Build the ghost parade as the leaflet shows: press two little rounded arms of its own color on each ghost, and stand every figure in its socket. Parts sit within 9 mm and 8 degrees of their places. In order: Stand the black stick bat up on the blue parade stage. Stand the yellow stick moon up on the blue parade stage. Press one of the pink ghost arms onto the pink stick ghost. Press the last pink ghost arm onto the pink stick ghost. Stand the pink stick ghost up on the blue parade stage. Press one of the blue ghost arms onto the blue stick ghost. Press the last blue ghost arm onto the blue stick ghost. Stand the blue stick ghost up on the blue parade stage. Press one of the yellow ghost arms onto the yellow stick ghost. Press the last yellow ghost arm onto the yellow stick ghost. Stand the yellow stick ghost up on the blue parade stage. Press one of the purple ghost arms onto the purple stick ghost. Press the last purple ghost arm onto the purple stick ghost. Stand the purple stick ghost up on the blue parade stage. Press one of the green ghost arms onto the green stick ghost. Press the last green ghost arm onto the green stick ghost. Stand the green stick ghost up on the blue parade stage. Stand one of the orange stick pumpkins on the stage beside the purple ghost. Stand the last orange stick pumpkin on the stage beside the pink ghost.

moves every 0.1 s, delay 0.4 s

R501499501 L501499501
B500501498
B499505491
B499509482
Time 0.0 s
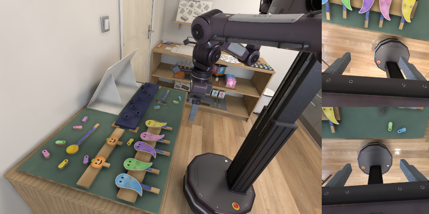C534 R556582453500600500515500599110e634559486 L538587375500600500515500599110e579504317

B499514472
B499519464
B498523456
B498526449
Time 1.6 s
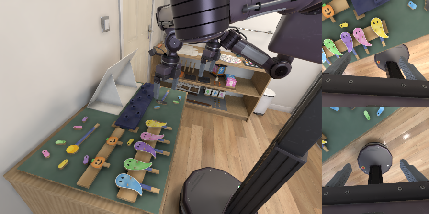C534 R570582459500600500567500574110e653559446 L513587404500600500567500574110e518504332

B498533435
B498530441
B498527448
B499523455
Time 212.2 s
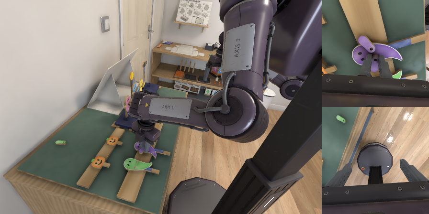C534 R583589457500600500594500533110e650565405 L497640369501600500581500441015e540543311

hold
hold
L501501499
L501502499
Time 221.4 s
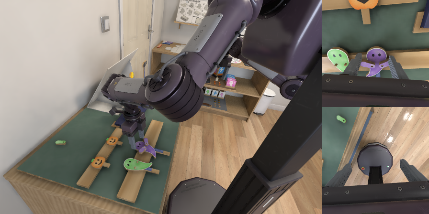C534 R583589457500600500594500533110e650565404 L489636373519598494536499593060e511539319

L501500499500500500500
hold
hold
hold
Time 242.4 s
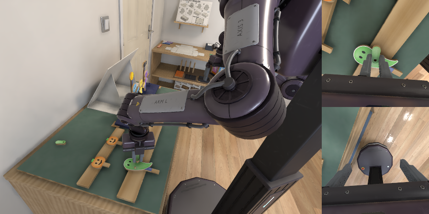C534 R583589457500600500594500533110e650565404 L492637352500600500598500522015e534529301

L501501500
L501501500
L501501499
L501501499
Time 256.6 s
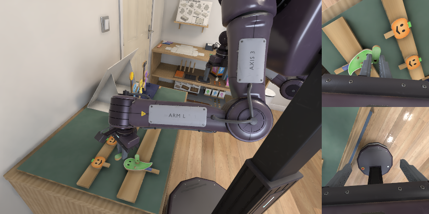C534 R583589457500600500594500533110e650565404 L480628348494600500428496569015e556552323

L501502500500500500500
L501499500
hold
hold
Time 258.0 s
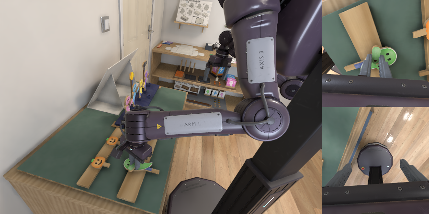C534 R583589457500600500594500533110e650565405 L490636344500600499421500562015e562551323

L500503499501499501500
L501502499
L502501499500500500500
hold
L500501500
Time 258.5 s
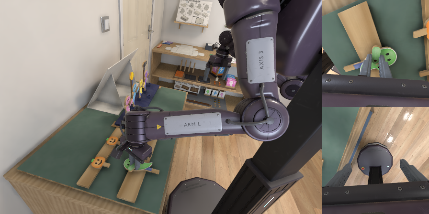C534 R583589457500600500594500533110e650565404 L490637345500600499421500562015e562551323

hold
L501501500
L502502499
L502502499
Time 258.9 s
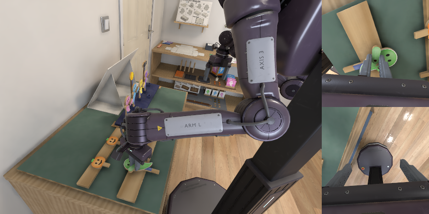C534 R583589457500600500594500533110e650565404 L490637344500600500421500561015e562551323

L501501500
L501501500
L501502500
hold
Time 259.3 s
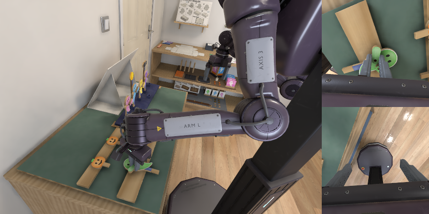C534 R583589457500600500594500533110e650565404 L490638345500600500421500561015e562551323

L501501499
L501502499
L501502499
L501499499
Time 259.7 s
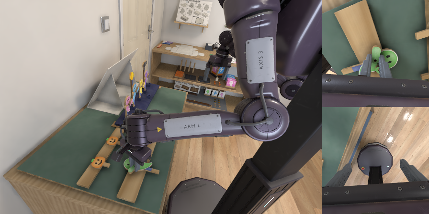C534 R583589457500600500594500533110e650565404 L490639345500600500421500561015e562551323

hold
hold
hold
hold
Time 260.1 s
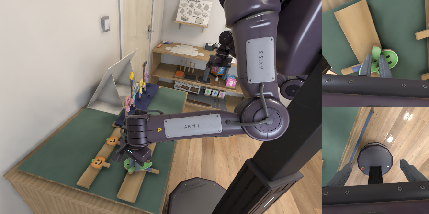C534 R583589457500600500594500533110e650565405 L490640345500600500421500561015e562551323

hold
hold
L501500500500500500514
L501500500500500500511
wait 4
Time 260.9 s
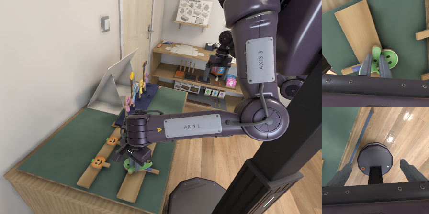C534 R583589457500600500594500533110e650565404 L490640344500600500421500561015e562551323

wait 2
L501492499
L501486498500500500534
L501488499500502500500
L500493500501504500500
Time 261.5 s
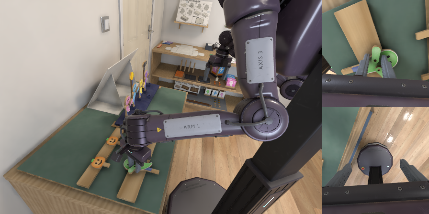C534 R583589457500600500594500533110e650565405 L490640345500600500421500561026e562551323

L499496501501507499500
L498496501501511498500
L498496502501515497500
L497497502501516497500
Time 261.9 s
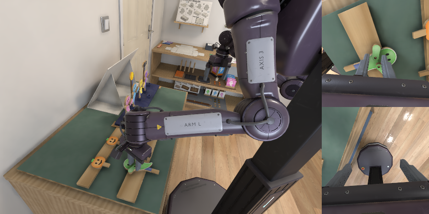C534 R583589457500600500594500533110e650565404 L490636344500600500422500562028e562551323

L497498503501516497500e479495488
L498498503501517497500e476490483
L497498502501517497500e475488483
L497500502502516497500e475488485
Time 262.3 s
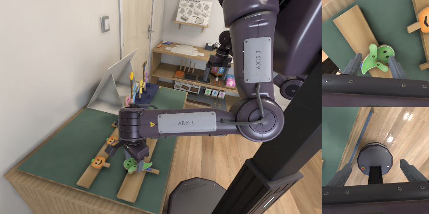C534 R583589457500600500594500533110e650565405 L488634345503600501433501574060e558551322

L498501502502516497500e475488486
L498500502501517497500e474487487
L497500502501517497500e473487489
L497500502501516497500e473487491
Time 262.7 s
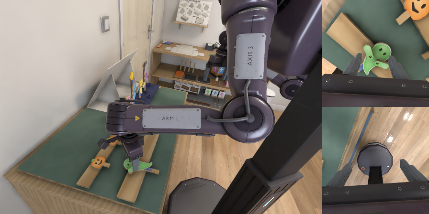C534 R583589457500600500594500533110e650565404 L487634347508600501454503589060e548548316

L497500502502516497500e473486493
L497500502502517497500e473486496
L497501502501517497500e477491500
L498502502501516497500e481496503
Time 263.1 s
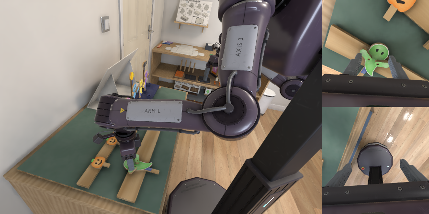C534 R583589457500600500594500533110e650565404 L485634348513599500478503598060e536542311

L498502502501514498500e481494502
L499502501501512498500e480490500
L500503500501509498500e486493501
L501503500501506499500
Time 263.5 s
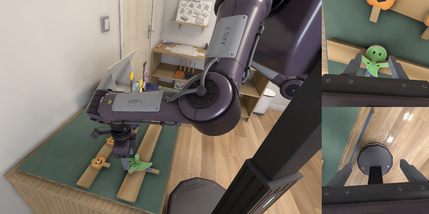C534 R583589457500600500594500533110e650565404 L483635349517598498504502600060e525537309

hold
hold
hold
L501500499
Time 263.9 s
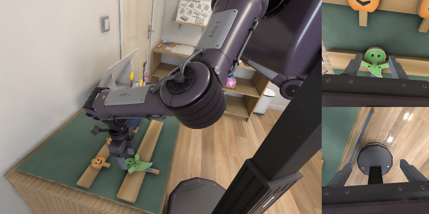C534 R583589457500600500594500533110e650565404 L482637350520598496522500598060e518534310

L501501500
L501502500
L502503500
L503504500499499501500
L502505500
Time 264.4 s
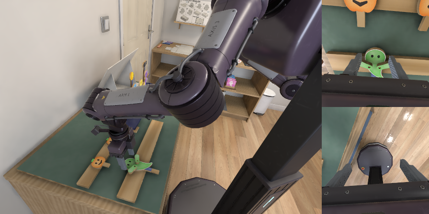C534 R583589457500600500594500533110e650565404 L482637350520598496524499597060e518534311

L502505499
L502505499
L502504500
L502503500
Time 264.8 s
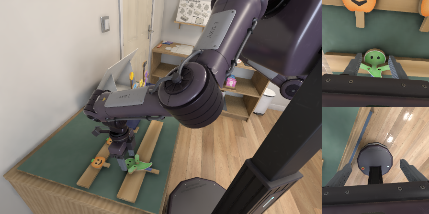C534 R583589457500600500594500533110e650565404 L483639350520598495524500597060e518535311

L502502499
hold
hold
L501499499500500500460
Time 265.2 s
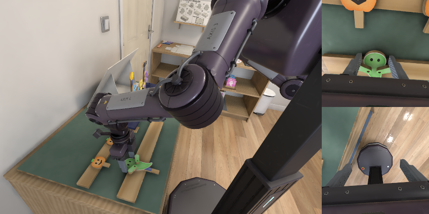C534 R583589457500600500594500533110e650565404 L483641350520598495524500597060e518536312

L501499499500500500460
L501499500500500500460
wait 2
L501499499500500500490
L501499499500500500490
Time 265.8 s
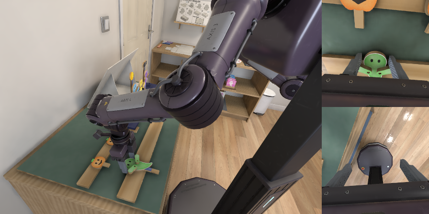C534 R583589457500600500594500533110e650565404 L483642350520598495523500597060e518536312

L501499500500500500490
hold
hold
hold
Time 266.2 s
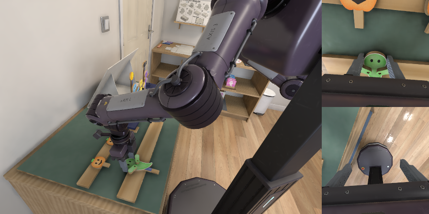C534 R583589457500600500594500533110e650565404 L483642350520598495524500597050e518536312

hold
L501497499
L501495499
L502492500
L502489500
L501488500
L501487503501500501500
L501484511501500503500
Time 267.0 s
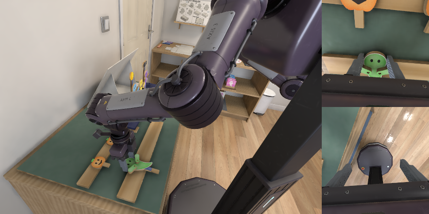C534 R583589457500600500594500533110e650565404 L483641350520598495524500597050e518535312

L501481520501500505500
L500483531502500508500
L499486539502500510500
L499486542502500511500
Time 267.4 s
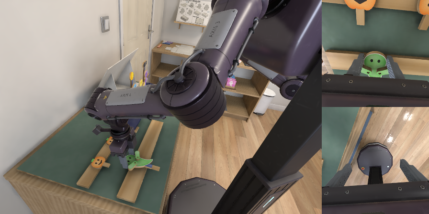C534 R583589457500600500594500533110e650565404 L483636351519598495524500597050e518534310

L499486542502500510500
L500486542503500510500
L502486542503500511500
L503486542502500511500
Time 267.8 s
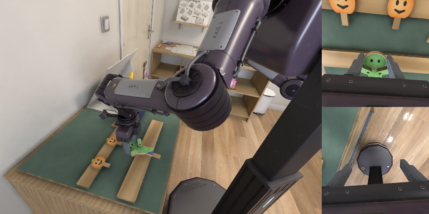C534 R583589457500600500594500533110e650565404 L483629363508600498523500597050e520534310

L502486543502500511500
L502486544503500511500
L504486543503500510500
L504487543502500510500e489511521
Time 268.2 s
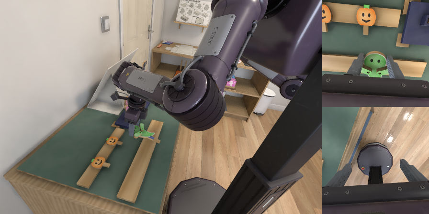C534 R583589457500600500594500533110e650565404 L484623382492600502523500597050e520539313

L504487542502500511500e484508522
L504487541503500511500
L505486541503501511500
L506484541502501511500
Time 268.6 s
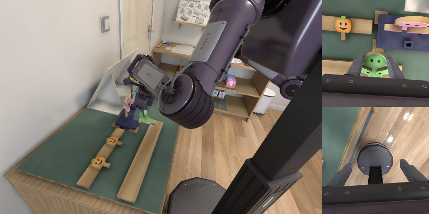C534 R583589457500600500594500533110e650565404 L485617402476597506523500597050e518545321

L506482540502500511500
L506480539503500510500
L507478538503500510500
L508477537502500511500
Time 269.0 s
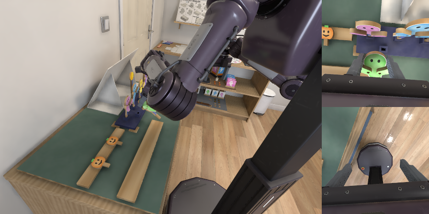C534 R583589457500600500594500533110e650565404 L488612421461591509523500597050e511547332

L508477536502500511500
L507478537503500510500
L507479539503501510500
L507479539502500510500e497497548
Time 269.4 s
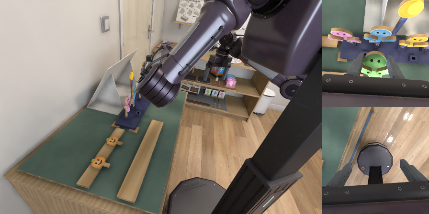C534 R583589457500600500594500533110e650565404 L491604438447584513523500597050e503548346

L507478539502500511500e501497548
L508478539503500511500e501493547
L509479538503500510500
L510480538502500510500
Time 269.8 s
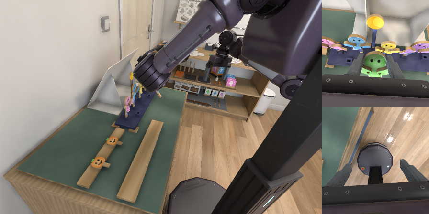C534 R583589457500600500594500533110e650565404 L494594455434573516523500597050e499547365

L510481539502500511500
L510480539502501511500
L510480538503501511500
L511480537503500511500
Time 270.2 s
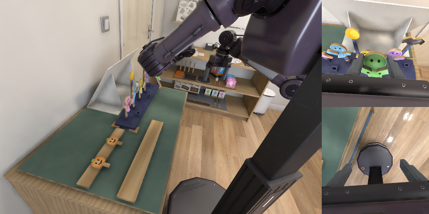C534 R583589458500600500594500533110e650565404 L498585472423561518523499597050e500545385

L511480538502500511500
L510482540502500511500
L506483539503501510500
L492487533502501509500
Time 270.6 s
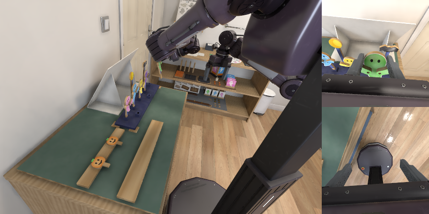C534 R583589458500600500594500533110e650565404 L502577490414546521523500597050e505537405

L476492525502500508500
L468498515501501505500
L469504507501501503500
L477508502
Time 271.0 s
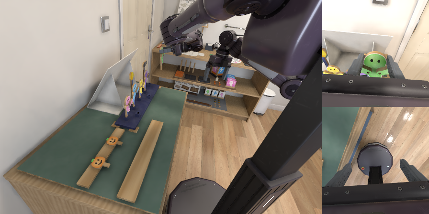C534 R583589458500600500594500533110e650565404 L507570507407530522523499597050e517527422

L488506501
hold
L501500498
hold
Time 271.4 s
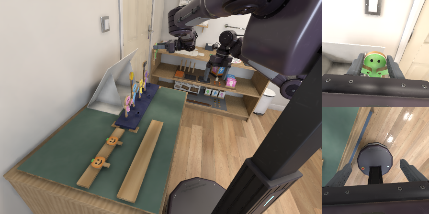C534 R583589458500600500594500533110e650565404 L495568516405521522523499597050e521520428

hold
hold
hold
hold
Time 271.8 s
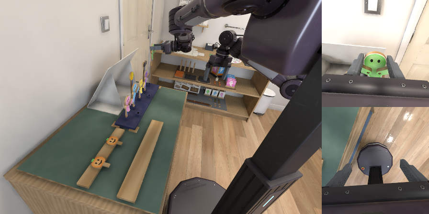C534 R583589457500600500594500533110e650565404 L492570517405520523523499597050e521520428

L501499497
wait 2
L500499498
hold
R501501499 L501500498
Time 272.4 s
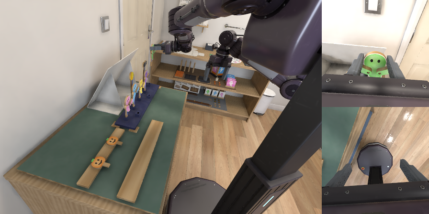C534 R583589458500600500594500533110e650565404 L492570517405521523523499597050e521520428

R501506499e498506501 L501505498e508505504
R501514499e498514501 L500513499e507513504
R501520499e498519501 L501519499e506519503
R500524500e499520501 L501524498e507522502
R500524499e499520501 L501523499e506522502
R501520499e498520501 L501520498e504521501
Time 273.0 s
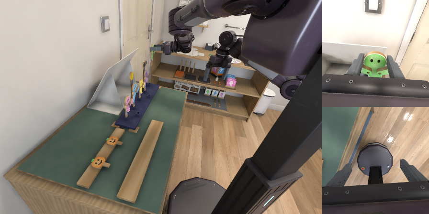C534 R583590457500600500594500533110e650566404 L491572517405521523523499597050e522521428

R501518499e497520501 L500517498e503520501
R501520499e498520501 L500519498e504520502
R500520499e498520501 L500519498e504520502
R500518499e497520501 L501517498e503520501
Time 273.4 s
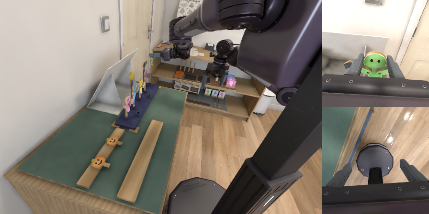C534 R583600458500600500594500533110e651575404 L492582517405521523523499597050e523530428

R501518499e497520501 L501517499e503520501
R501519499e498520501 L501518498e504521501
R501518499e498520502 L501518498e503520501
R500514499e496520503 L500514498e500519501
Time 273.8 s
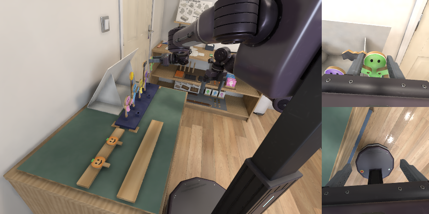C534 R583609458500600500594500533110e651584404 L491591517405521523523499597050e523539428

R500508499e496514502 L500507498e500513501
Le502505501
hold
hold
